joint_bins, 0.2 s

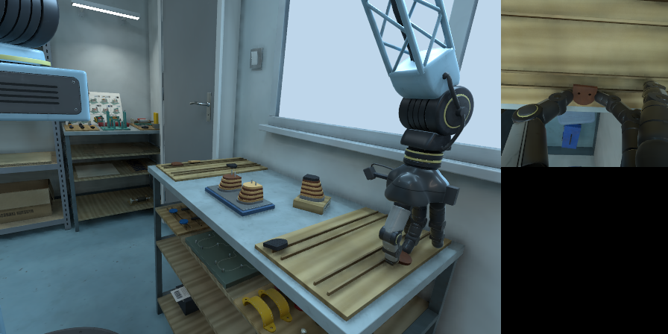R joints 46 60 16 86 -22 37 -20, 674 -432 33, 1 0 -100, 100 2 1, 38, tips 0 -32 175, 30 108 170, 0 29 178, -30 106 172. Torso joints 556. Base. Camera 134 -631 307, 57 78 -25, 81 -58 7

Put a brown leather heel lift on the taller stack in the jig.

128 125 128 130 129 129 130 39 128 128 128 128 125 130 128 128 128 128 128 128 128 128 128 128
